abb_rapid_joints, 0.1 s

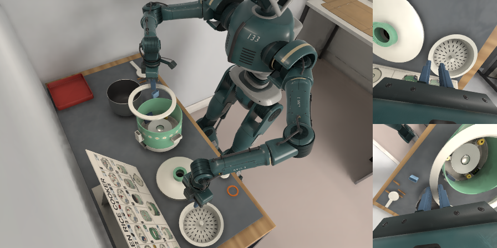R joints 80 34 -75 102 83 -101 96, 452 -123 203, 0 -1 -100, 50 86 -1, 17. L joints 87 51 -103 72 90 -73 25, 550 377 104, 6 3 -100, -5 100 2, 20. Torso joints 448. Base. Camera 806 659 1046, -35 -50 -79, -86 52 5
T_ROB_R: MoveAbsJ [79.6,33.6,-75.3,101.5,83.2,-100.8,96.5], vmax, fine, tool0;
T_ROB_R: g_MoveTo 17.1;
T_ROB_L: MoveAbsJ [87.1,51.0,-102.6,72.3,90.0,-72.6,24.6], vmax, fine, tool0;
T_ROB_L: g_MoveTo 20.3;
Set_torso [447.5];
Set_base [0.0,0.0,0.0];

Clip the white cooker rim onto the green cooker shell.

T_ROB_R: MoveAbsJ [79.5,28.4,-77.3,100.2,82.3,-99.1,100.4], vmax, fine, tool0;
T_ROB_R: g_MoveTo 0.0;
T_ROB_L: MoveAbsJ [83.2,50.0,-101.5,60.2,93.8,-72.9,10.7], vmax, fine, tool0;
Set_torso [449.0];
